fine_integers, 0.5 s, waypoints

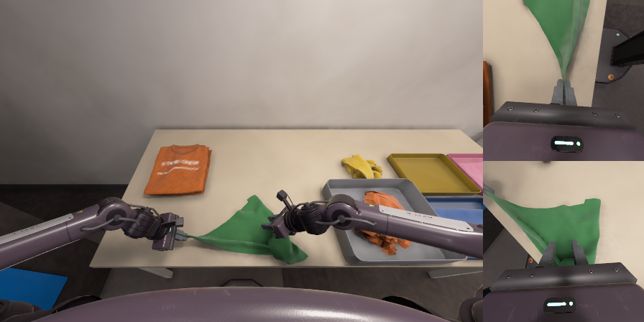R 366 -98 120, 25 48 -84, 72 -67 -17, 32. L 327 218 78, 9 -34 -94, -100 -3 -8, 2. Base. Head 0 50. Camera 131 1 761, 64 0 -77, 0 -100 0
36616,-9844,12021,-25110,-10182,-6122,3200,32699,21848,7827,20759,-20540,4557,192,0,0,0,9,8743

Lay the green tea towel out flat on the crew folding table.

40940,-8021,12415,-27967,-6331,-4296,3302,32696,21860,7822,20747,-20541,4547,19,-4,26,-1,3,8742
